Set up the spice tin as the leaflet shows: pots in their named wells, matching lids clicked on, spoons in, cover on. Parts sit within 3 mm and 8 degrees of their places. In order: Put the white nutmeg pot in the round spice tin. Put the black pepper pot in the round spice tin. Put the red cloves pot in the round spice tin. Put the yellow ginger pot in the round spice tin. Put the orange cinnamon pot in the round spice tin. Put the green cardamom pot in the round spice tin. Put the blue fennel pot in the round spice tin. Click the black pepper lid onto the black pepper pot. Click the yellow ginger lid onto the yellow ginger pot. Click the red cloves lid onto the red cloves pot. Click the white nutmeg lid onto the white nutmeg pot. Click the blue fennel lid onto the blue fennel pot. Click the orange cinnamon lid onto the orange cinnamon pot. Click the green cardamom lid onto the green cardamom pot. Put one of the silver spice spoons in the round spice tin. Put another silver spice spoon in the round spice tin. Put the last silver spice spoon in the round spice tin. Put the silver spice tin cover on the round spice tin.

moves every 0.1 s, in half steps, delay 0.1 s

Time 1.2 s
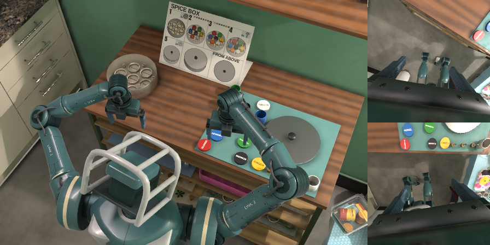C554 R523806450499600501597502477110e559759385 L434821479502600499598498480110e366797470

hold
B501500497
B504499490
B508498480
B512497469
B515496459
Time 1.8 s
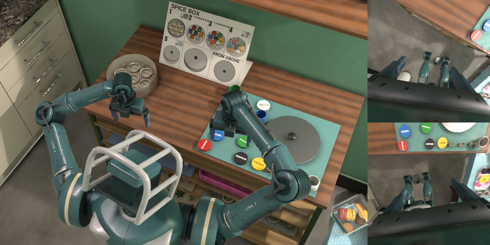C554 R528806449499600501596502472110e561759382 L441821483502600499597498475110e373797477

B518495450
B521495442
B524494435
B526493430
B527492426
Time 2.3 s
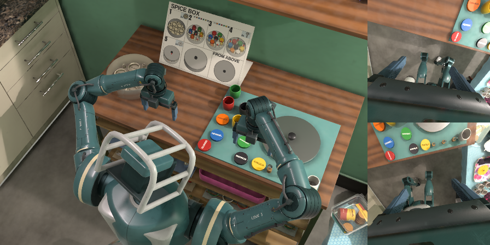C554 R546806441499600501589502454110e564759371 L467821492501600498590498457110e395797497

B528492422
B529491420
B530491419
B530492420
B528492422
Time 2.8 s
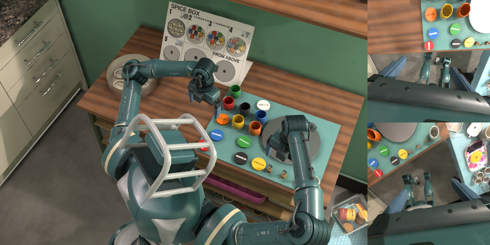C554 R570806424499600502571502430110e566759351 L509821495500600498573498432110e441797521

B527492427
B525493432
B523494437
B520495444
B517495453
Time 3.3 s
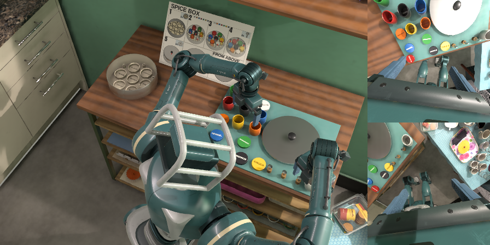C554 R586806402500600502549502413110e562759331 L548821487500600498552498414110e495797531

B514496462
B510498472
B507499482
hold
hold
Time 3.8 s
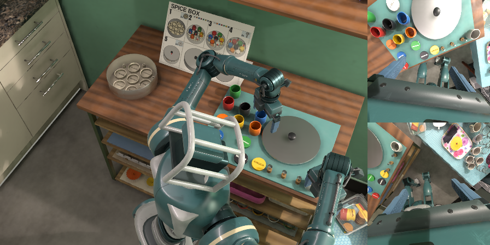C554 R590806393500600502540502409110e560759325 L560821482500600498543498410110e511797531

hold
hold
hold
L506504496
L513510491500502500496e506492494
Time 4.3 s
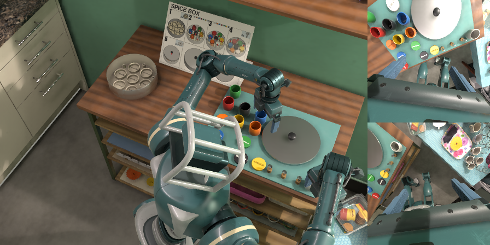C554 R590806393500600502541502409110e560759325 L560821482500600498544498410110e511797531

L525518482500504500500e509484489
L532524476500506500496e517480485
L542532469500508500500e524478476
L550540463500508500494e536486470
L559544456500508500500e550502465
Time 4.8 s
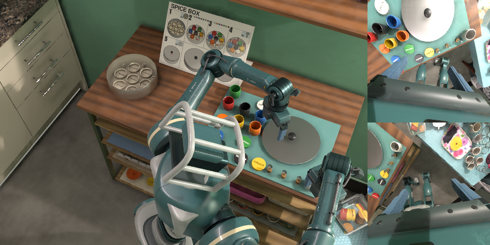C554 R590806393500600502541502409110e560759325 L570829475499600498538499408096e517793525

L565546452500510498495
L565550452500510498500
L565552452500512500495
L563552452500512500500
L563552452500510498495
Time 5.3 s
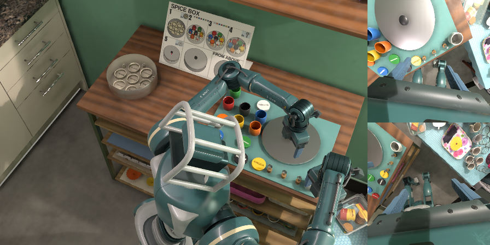C554 R590806393500600502541502409110e560759325 L585841463499600498530499405086e530797515

L563554452500510498500
L563556454500510498497
L557554456500510498500
L550552463500508498500
L538546471498506500500
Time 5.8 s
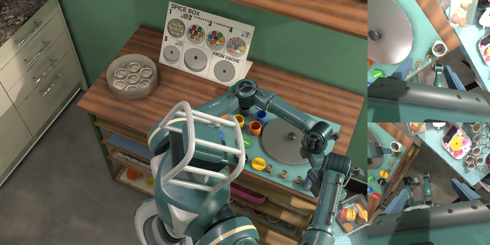C554 R590806393500600502541502409110e560759325 L602857450499600499520499402078e545806497

L529538478498506498500
L519528485500504498500
L513518489500502498503
L508508493500502500500
L502502498500500500496
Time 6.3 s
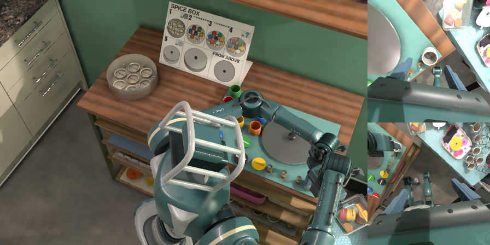C554 R590806393500600502541502409110e560759325 L607864446499600498517498401081e547810491

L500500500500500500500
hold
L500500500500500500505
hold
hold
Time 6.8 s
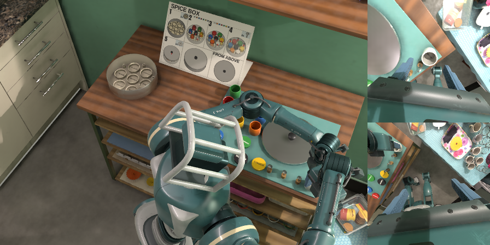C554 R590806393500600502541502409110e560759325 L608864446499600498517498401076e547810490

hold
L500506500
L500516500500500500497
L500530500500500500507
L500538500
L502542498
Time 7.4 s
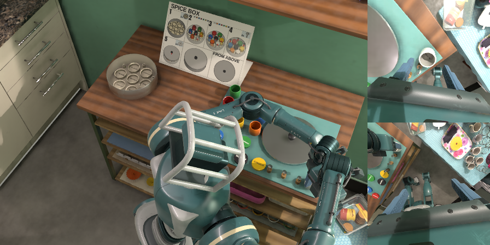C554 R590806393500600502541502409110e560759325 L608870446499600498517498401073e548813491

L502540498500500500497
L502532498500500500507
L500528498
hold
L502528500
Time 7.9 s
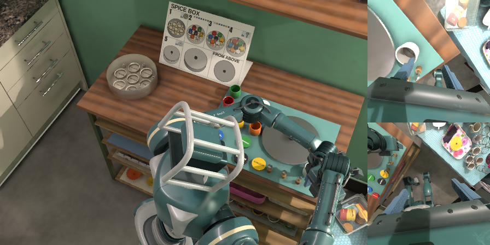C554 R589805393500600502541502409110e560759325 L608874445499600501517501402070e548814489

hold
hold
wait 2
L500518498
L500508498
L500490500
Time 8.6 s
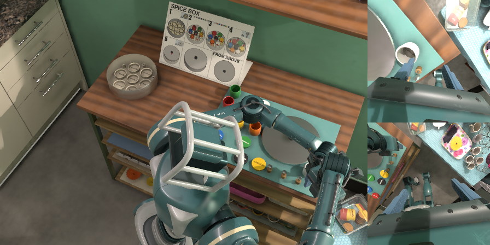C554 R590806393500600502541502409110e560759325 L608874445499600501517501402070e548814489

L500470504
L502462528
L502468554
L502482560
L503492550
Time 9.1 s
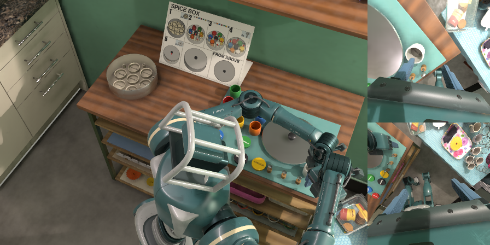C554 R590805393500600502541502409110e560759325 L608867451499600498517499401070e546812494

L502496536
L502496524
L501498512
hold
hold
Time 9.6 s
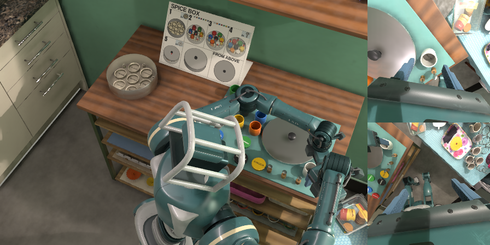C554 R590806393500600502541502409110e560759325 L608866460499600498517498401070e544811499

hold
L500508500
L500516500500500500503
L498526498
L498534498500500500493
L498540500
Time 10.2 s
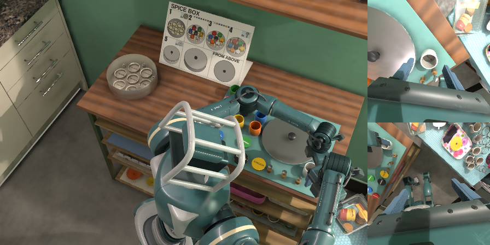C554 R590806393500600502541502409110e560759325 L608869460499600498517498401073e544813499

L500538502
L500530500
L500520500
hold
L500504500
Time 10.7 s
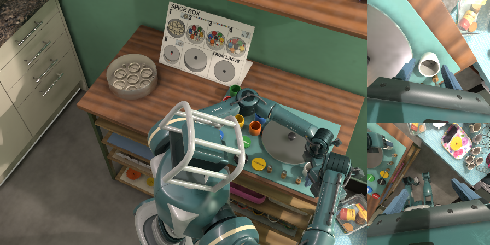C554 R590806393500600502541502409110e560759325 L608878460499600498517498401066e544817499

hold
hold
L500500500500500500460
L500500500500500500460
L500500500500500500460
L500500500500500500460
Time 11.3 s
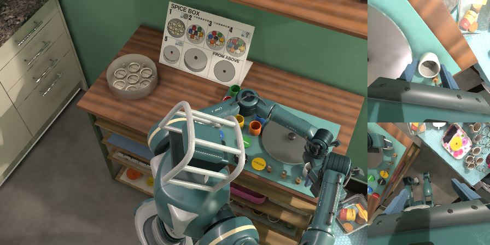C554 R590806393500600502541502409110e560759325 L608878460499600498517498401051e544817499

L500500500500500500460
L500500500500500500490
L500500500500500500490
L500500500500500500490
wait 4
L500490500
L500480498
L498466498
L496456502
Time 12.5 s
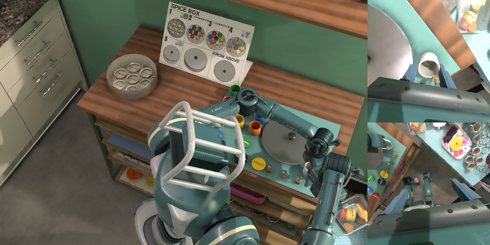C554 R590806393500600502541502409110e560759325 L608876460499600498517498401048e544816499

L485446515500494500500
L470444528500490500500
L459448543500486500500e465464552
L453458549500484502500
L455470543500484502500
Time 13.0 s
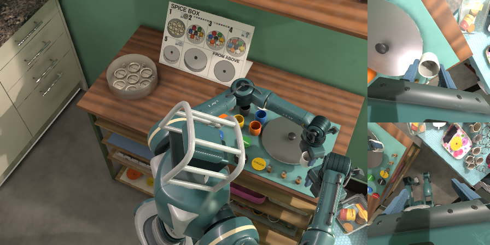C554 R590806393500600502541502409110e560759325 L602862466500600498524498403048e539808507

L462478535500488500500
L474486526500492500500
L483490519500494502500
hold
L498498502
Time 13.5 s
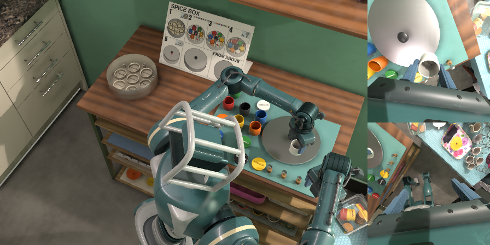C554 R590806393500600502541502409110e560759325 L593857475499600498534498406048e531805516

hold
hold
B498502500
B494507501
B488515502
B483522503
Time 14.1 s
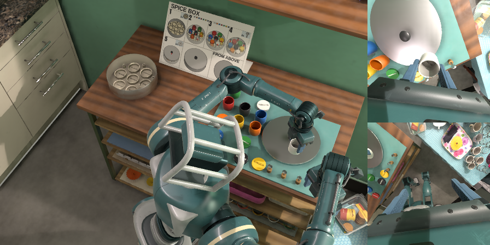C554 R588806394500600502541502409110e556759327 L591857476499600498534499406048e528805518

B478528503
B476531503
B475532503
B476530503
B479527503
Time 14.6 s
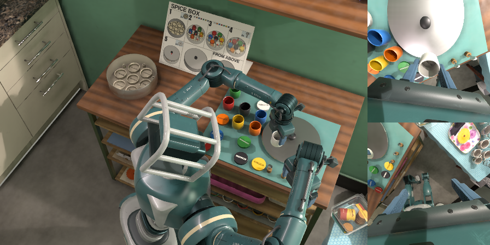C554 R572806404500600502542502409110e543759335 L574856485499600498535499406048e512805526

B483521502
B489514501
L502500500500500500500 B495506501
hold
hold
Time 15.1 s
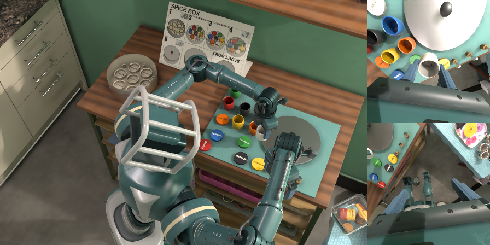C554 R560805410500600502542501409110e532759341 L562856491500600498536498407048e500805532

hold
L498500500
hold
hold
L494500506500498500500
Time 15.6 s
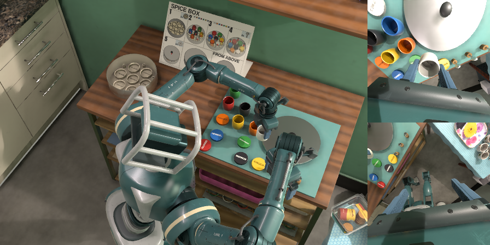C554 R561806410500600502542502409110e532759341 L563857491500600498536498407048e500805532

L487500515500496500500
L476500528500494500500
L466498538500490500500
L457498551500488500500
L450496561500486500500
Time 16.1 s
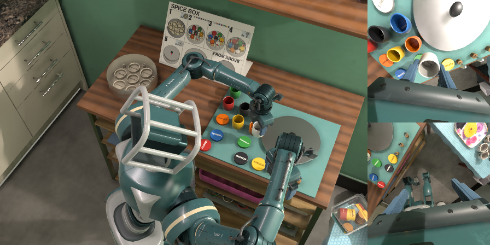C554 R561806410500600502542502409110e532759341 L557856498500600498541498409048e492805540

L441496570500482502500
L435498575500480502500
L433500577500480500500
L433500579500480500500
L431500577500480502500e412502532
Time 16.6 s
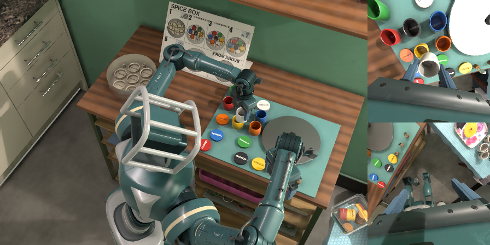C554 R561806410500600502542502409110e532759341 L540856518501600498556498417048e470807552

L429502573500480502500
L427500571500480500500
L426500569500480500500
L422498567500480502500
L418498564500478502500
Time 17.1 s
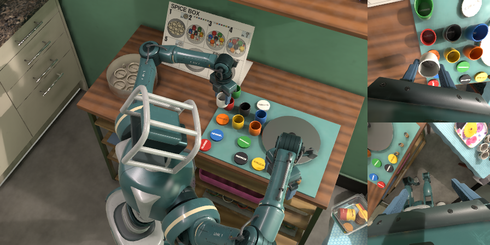C554 R561806410500600502542502409110e532758341 L520856537501600498571498429048e446810557

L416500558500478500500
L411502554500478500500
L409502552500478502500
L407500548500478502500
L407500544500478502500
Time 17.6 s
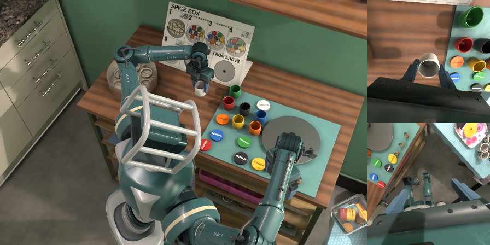C554 R561806410500600502542502409110e532758341 L499856551501600498583498444048e425813554

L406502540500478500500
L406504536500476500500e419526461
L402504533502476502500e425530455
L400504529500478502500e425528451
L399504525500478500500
